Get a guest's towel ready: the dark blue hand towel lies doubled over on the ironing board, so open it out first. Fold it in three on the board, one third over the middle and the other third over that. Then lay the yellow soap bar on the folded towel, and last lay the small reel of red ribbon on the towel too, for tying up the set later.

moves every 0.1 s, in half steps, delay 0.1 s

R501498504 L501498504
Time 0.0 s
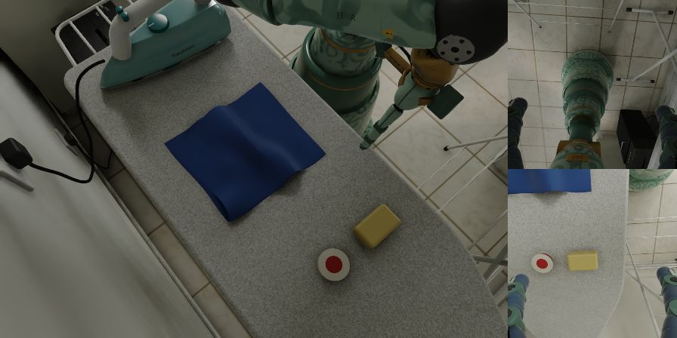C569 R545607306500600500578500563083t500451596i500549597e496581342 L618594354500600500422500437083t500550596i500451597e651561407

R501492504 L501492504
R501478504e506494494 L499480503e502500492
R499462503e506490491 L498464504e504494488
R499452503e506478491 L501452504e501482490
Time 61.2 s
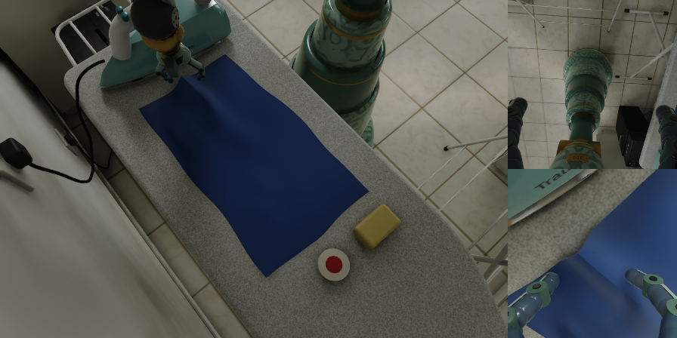C569 R470654353511599504599489494045t500472596i500528597e474557384 L618576354500600500422500437083t500550596i500451597e651552404

R499498506497556492500
R501500504496556491500
R499500506495558492500e496504524
R500500507497558492500
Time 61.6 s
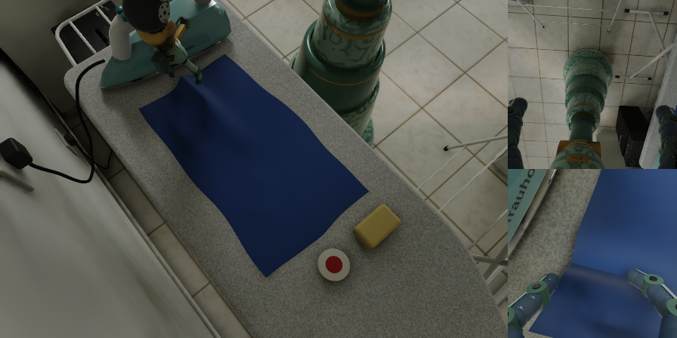C569 R469654354517598496587483453045t500472596i500528597e473558388 L618576353500600500422500437083t500550596i500451597e651552404

R500502507497554492500
R500510507497544492500
R499520506497532495500
R499526506499516498500
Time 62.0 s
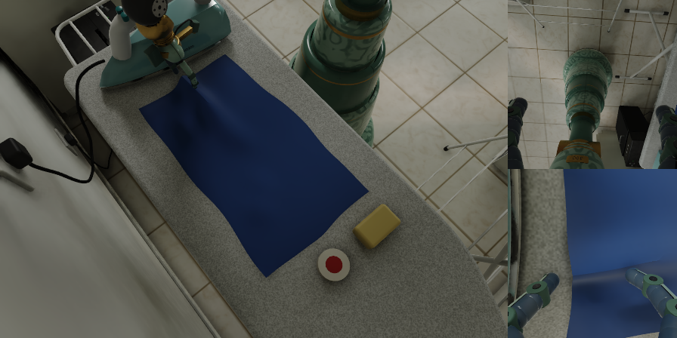C569 R469657355519597488565478427045t500472596i500528597e472560390 L618576354500600500422500437083t500550596i500451597e651552404

R499526506
R499516503
hold
hold
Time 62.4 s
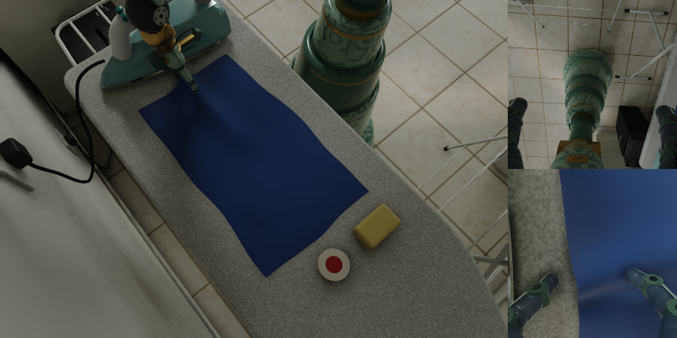C569 R469660355519597487563478426045t500472596i500528597e472563389 L618576354500600500422500437083t500550596i500451597e651552404

hold
R507498496496500498500
R512496490495500496500t500500501
R516496487494500494500t500500501
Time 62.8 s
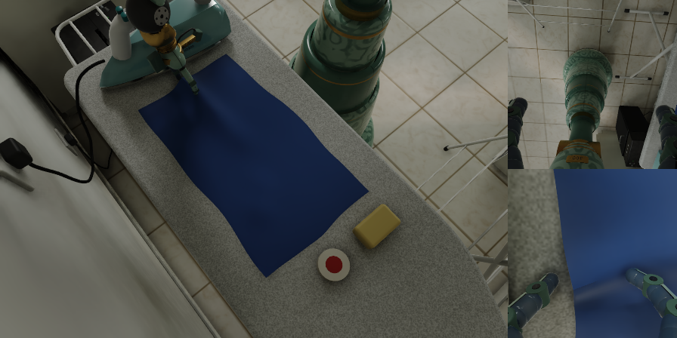C569 R470660353521597486563476426045t500472596i500528597e472563389 L618576354500600500422500437083t500550596i500451597e651552404

R517496486494500494500
R516496487493500497500
R512496490495500496500
R508496495
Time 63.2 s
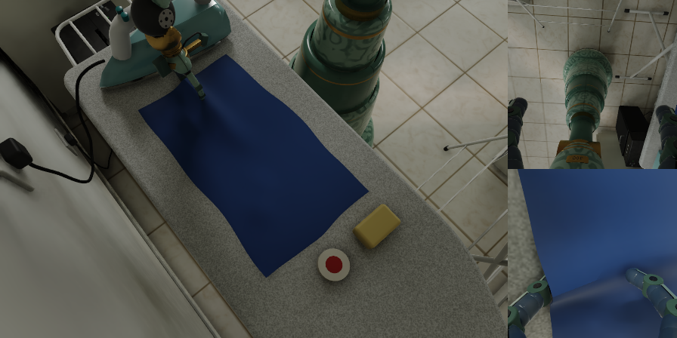C569 R474659350524595482562471427045t500472597i500528597e472564389 L618576354500600500422500437083t500550596i500451597e651552404

hold
hold
hold
R497496507t500504499i500495500
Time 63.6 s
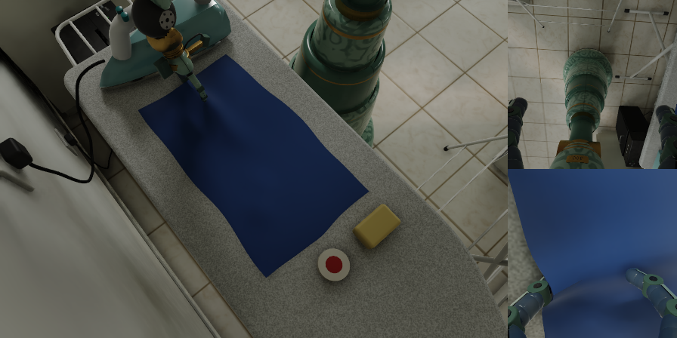C569 R474659350524595482562470427045t500472597i500528597e472564389 L618576354500600500422500437083t500550596i500451597e651552404

R496492508
R496494508t500505500i500495500
R496498508t500505500i500495500
R496500508498502501500t500505500i500495500
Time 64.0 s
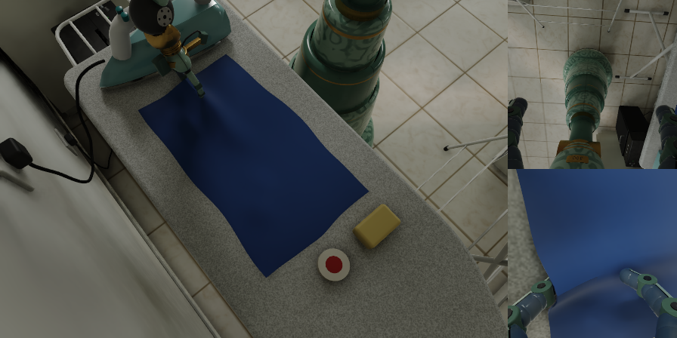C569 R473658351524595482562470427035t500477596i500522597e472563390 L618576354500600500422500437083t500550596i500451597e651552404

R496498508t500505500i500495500e499506513
R496498508t500505500i500495500
R496498508t500505500i500495500
R497500509t500505500i500495500
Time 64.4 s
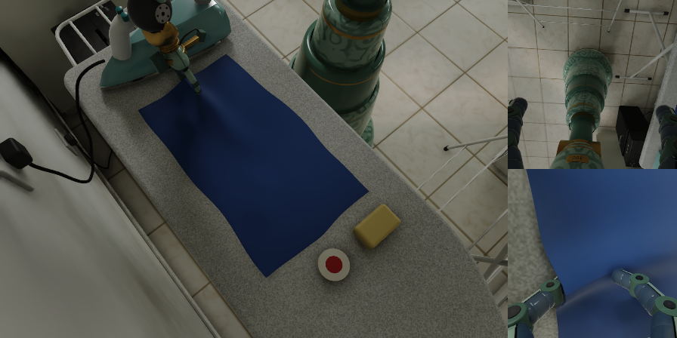C569 R472659352524595481562470427023t500483596i500517597e471564393 L618576354500600500422500437083t500550596i500451597e651552404

R496500508t500505500i500495500
R496498508t500505500i500495500
R496498508t500505500i500495500
R497500507t500505500i500495500
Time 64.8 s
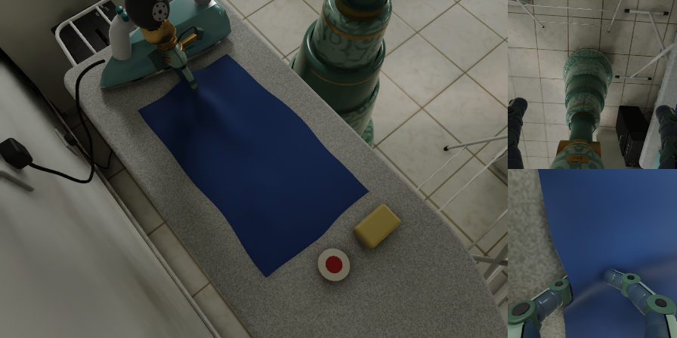C569 R471659353524595481561470427011t500489596i500511597e471564394 L618576354500600500422500437083t500550596i500451597e651552404

R497500507t500505500i500494500
Rt500505500i500494500
Rt500505500i500494500
Rt500505500i500494500
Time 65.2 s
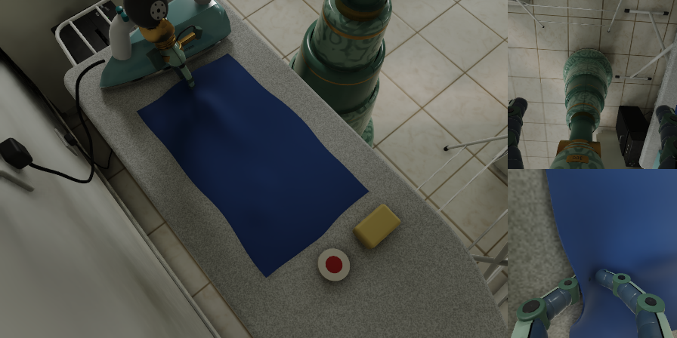C569 R470659354524595481562470427001t500494597i500507598e471565394 L618576354500600500422500437083t500550596i500451597e651552404

Rt500506500i500493499
Rt500507499i500491498
Rt500505498i500493497
Rt500511494i500482491
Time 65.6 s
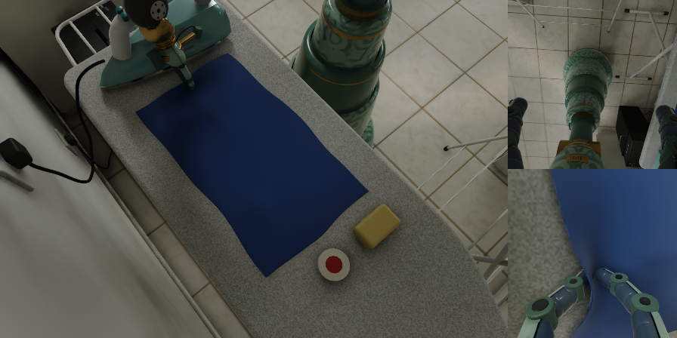C569 R470659354524595481562470427001t500496598i500507599e471565394 L618576354500600500422500437083t500550596i500451597e651552404

R501492502505498504500t500517489i500473483
R504482495515498512500t500521487i500470479
R510476489522498519500t500520487
R513478487525498520500
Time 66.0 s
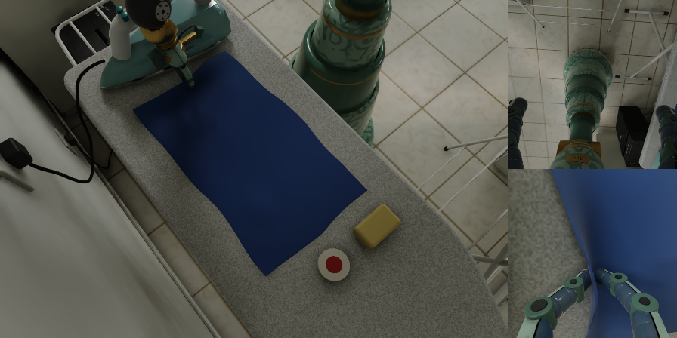C569 R471656352516598491565483426000t500496598i500506599e474557384 L618576354500600500422500437083t500550596i500451597e651552404

R515484486525500520500
R516488485524500522500
R517490486524498522500
R517492486525498520500
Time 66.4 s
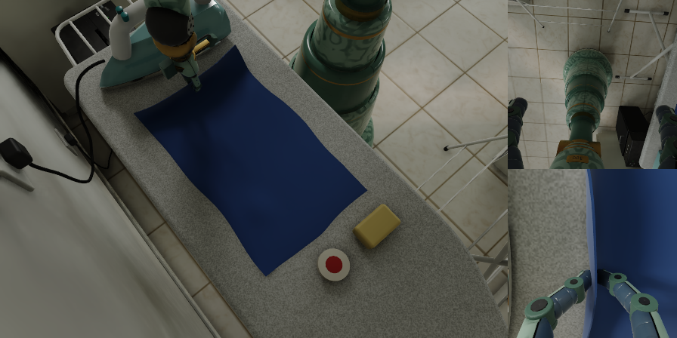C569 R474653349500600509566507425000t500496597i500505598e483550364 L618576353500600500422500437083t500550596i500451597e651552404

R517494486525498520500e533502445
R518496483525498520500e526508456
R518496481524498522500e521518462
R521500477524498522500
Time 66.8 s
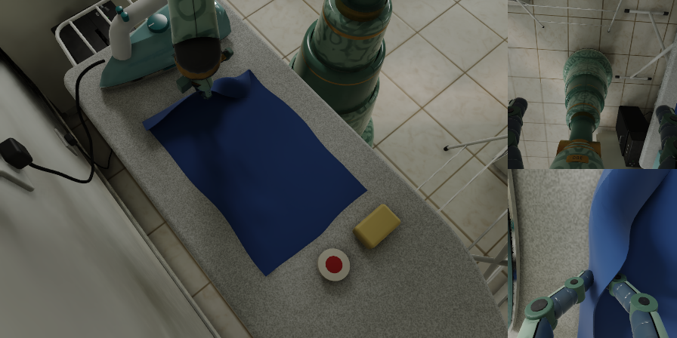C569 R478653345484595528564531430000t500497597i500505598e489552353 L618576354500600500422500437083t500550596i500451597e651552404

R522504476523498521500t500519488
R523506477522498519500
R517504482518498517500
R509500492i500472480
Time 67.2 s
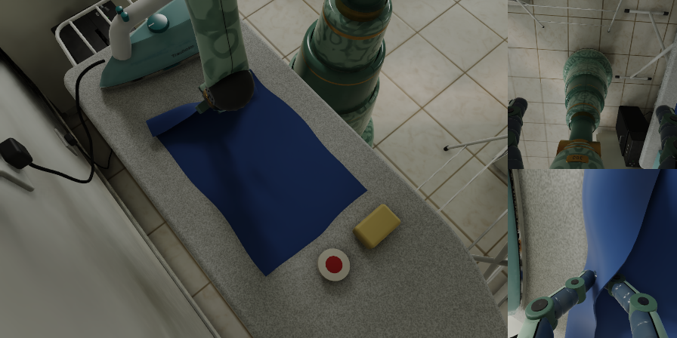C569 R482654340470586542559551438000t500497597i500505598e490560349 L618576353500600500422500437083t500550596i500451597e651552404

hold
hold
hold
hold
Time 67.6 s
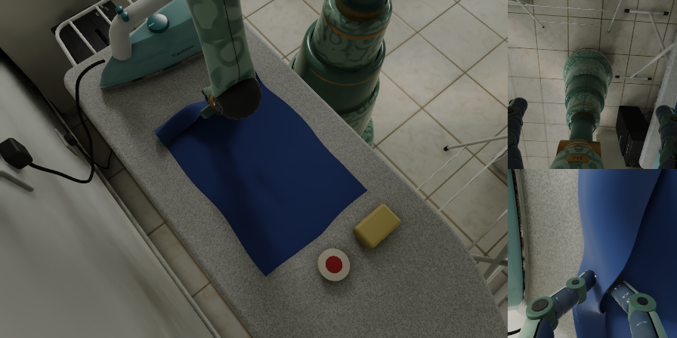C569 R483654340469585543559552438000t500498597i500504598e490560349 L618576354500600500422500437083t500550596i500451597e651552404

hold
hold
hold
hold
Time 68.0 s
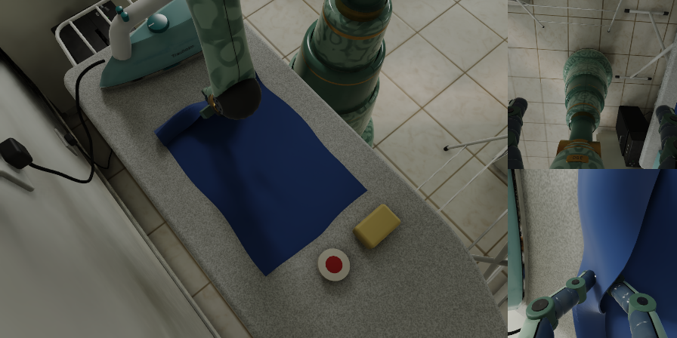C569 R483654340470585543559552438000t500498597i500504598e490560349 L618576354500600500422500437083t500550596i500451597e651552404

R507508496
R513518487500502500500
R518516481
R523510477497500499500
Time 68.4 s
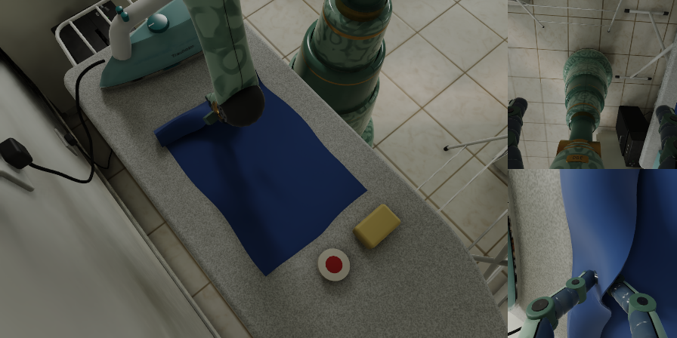C569 R485657337470585543558552438000t500498597i500504598e489565349 L618576353500600500422500437083t500550596i500451597e651552404

R525504476496500498500
R524500475
R524500475499500498500
R521500477497500499500
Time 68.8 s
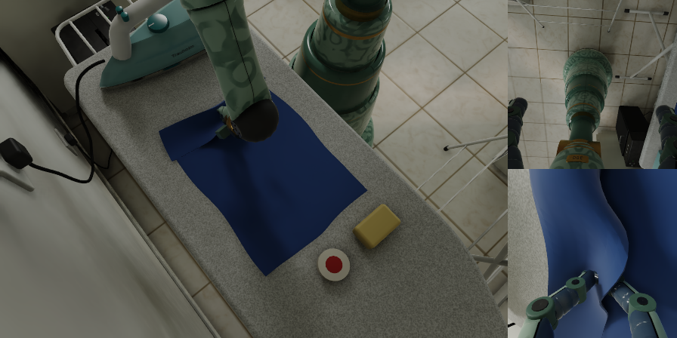C569 R491658331471586542559550437000t500498597i500504598e489570348 L618576354500600500422500437083t500550596i500451597e651552404

R513498487497500499500
hold
hold
hold
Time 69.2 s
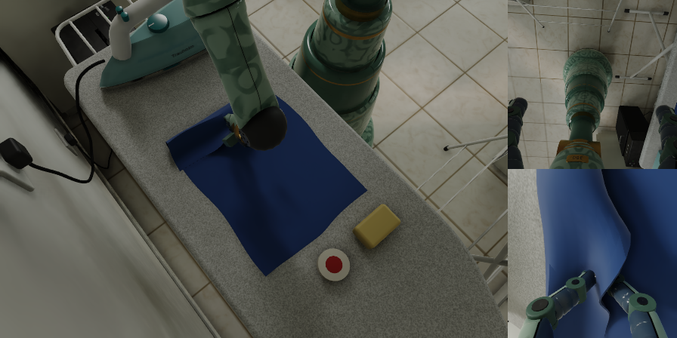C569 R492658328471587541559550436000t500498597i500504598e489571348 L618576354500600500422500437083t500550596i500451597e651552404

hold
R497498509t500515490i500476483
R493496512t500503496i500490493
R492494513t500488499i500508498
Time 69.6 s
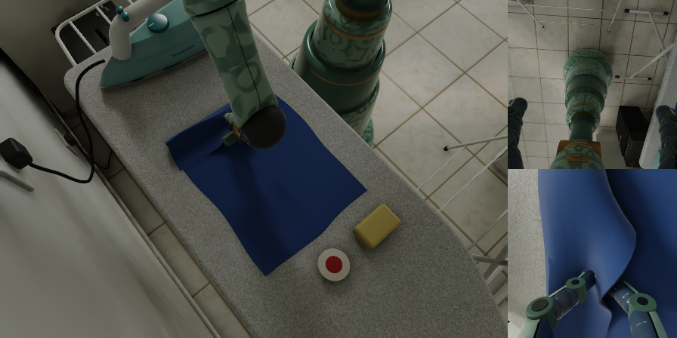C569 R492657329471587541559550436000t500497597i500504598e489570348 L618576354500600500422500437083t500550596i500451597e651552404

R493494514t500483500i500515499
R493496514t500483500i500516499
R493496514t500491500i500512500
R503496515501500497500i500505500
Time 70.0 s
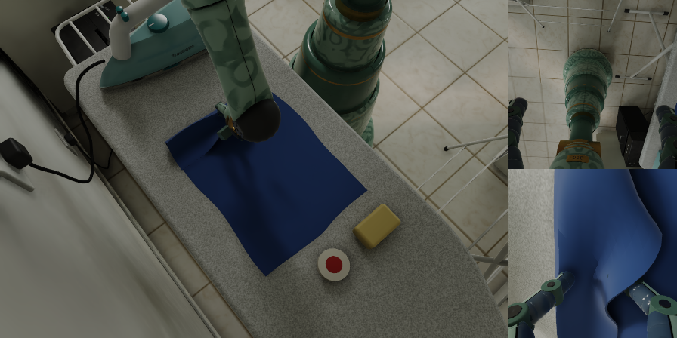C569 R490657332471587541559550436028t500480596i500519597e489568348 L618576354500600500422500437083t500550596i500451597e651552404

R511496517t500501500i500501500
R514494517502500499500e512484490
R518496517502500499500e528480474
R521498517502500496500e532482472
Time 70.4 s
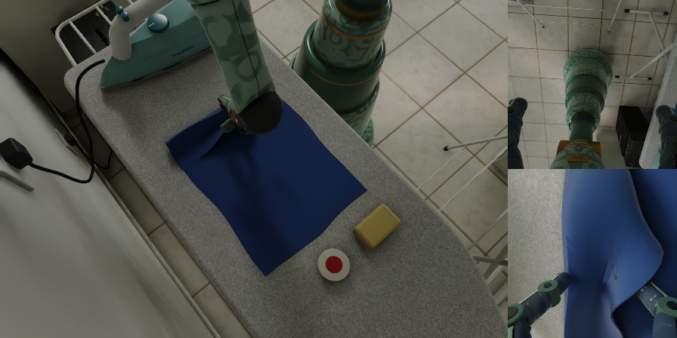C569 R493656335472586542560550437029t500480596i500520597e492564346 L618576354500600500422500437083t500550596i500451597e651552404

R521498517502500496500e530486476
R519496518e526488481
R518496520501500497500e523488485
R517496518502500496500e522490486
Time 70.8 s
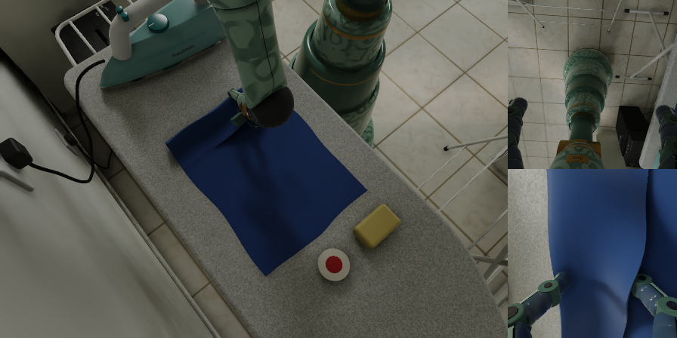C569 R497656339474586543561549438028t500481596i500520597e498560342 L618576354500600500422500437083t500550596i500451597e651552404

R515498516e520492487
R510498512
hold
hold
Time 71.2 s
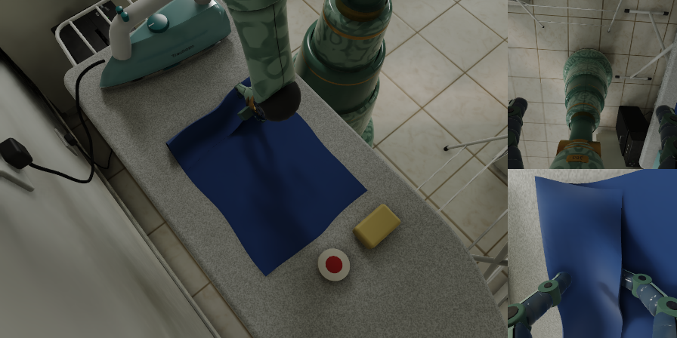C569 R499656341475586544561549438028t500481596i500520597e501559340 L618576354500600500422500437083t500550596i500451597e651552404

hold
hold
hold
R491502504
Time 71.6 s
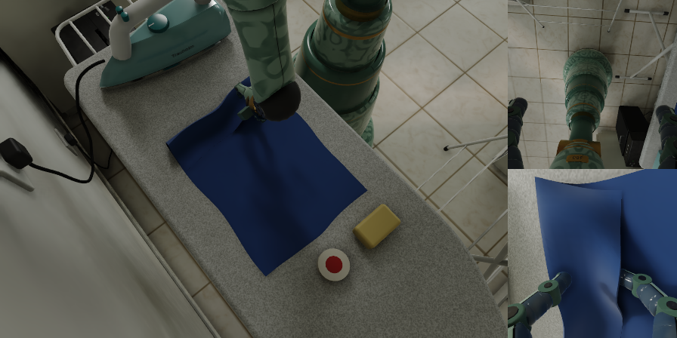C569 R499656340475586544561549438028t500481596i500520597e501559340 L618576354500600500422500437083t500550596i500451597e651552404

R480506506
R476504504
R477500498
R487498499
